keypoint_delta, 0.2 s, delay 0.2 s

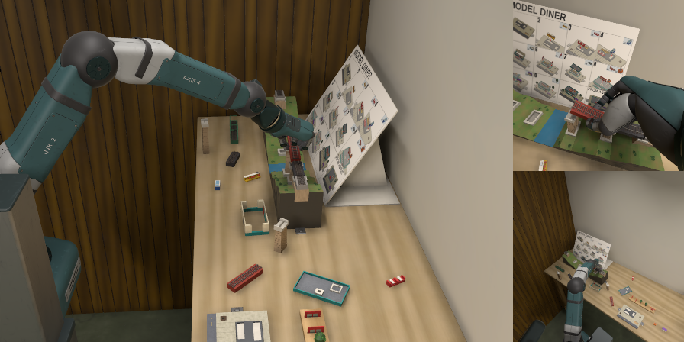R 99 725 1250, -1 87 49, 100 5 -7, 11, tips 16 28 124, 16 62 125, 7 45 63. Base. Camera 867, 0 54 84, 100 -1 0

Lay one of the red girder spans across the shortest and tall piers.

R501511500509500500488499502t502509498i500491498m500500500 B500500500
